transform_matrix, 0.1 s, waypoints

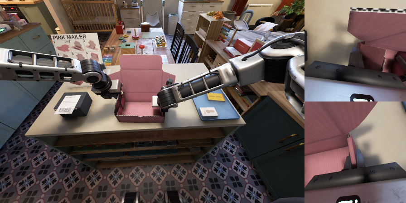R 491 -69 27, 56 -3 -83, -5 -100 0, 9. L 506 164 78, 35 -12 -93, -7 -99 10, 0. Base. Camera 116 -3 477, 66 -2 -75, -3 -100 0
right matrix: 0.827 -0.049 0.560 0.491 -0.042 -0.999 -0.025 -0.069 0.560 -0.002 -0.828 0.027; gripper: 0.009
left matrix: 0.934 -0.074 0.349 0.506 -0.034 -0.992 -0.119 0.164 0.355 0.099 -0.930 0.078; gripper: 0.000
base: 0.000 0.000 0.000

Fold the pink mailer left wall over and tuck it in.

right matrix: 0.827 -0.043 0.561 0.491 -0.034 -0.999 -0.027 -0.068 0.562 0.003 -0.827 0.022; gripper: 0.000
left matrix: 0.914 -0.069 0.400 0.506 -0.045 -0.997 -0.069 0.162 0.403 0.045 -0.914 0.083
